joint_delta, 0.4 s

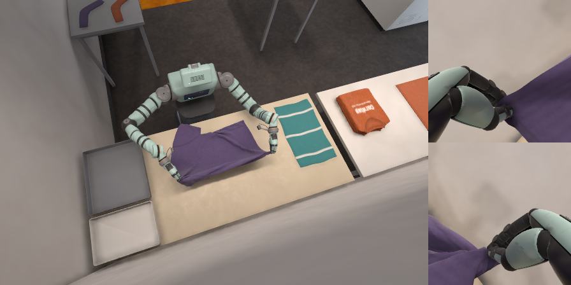R joints 90 81 -52 94 -122 40 -161, 720 -266 226, 54 19 -82, 77 27 58, 0, tips 15 39 102, 18 44 105, 6 43 104. L joints 71 43 11 88 64 -86 25, 733 324 233, 56 -10 -82, -81 15 -57, 0, tips 16 -36 103, 19 -48 106, 7 -45 105. Torso joints 108. Base. Camera 977 -164 1430, -32 13 -94, 30 95 3

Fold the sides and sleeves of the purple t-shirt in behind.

R500499500500499500500500t502527483i498480488m499492496 L499703278499580697591500t501472483i497524487m497511494 B500500500
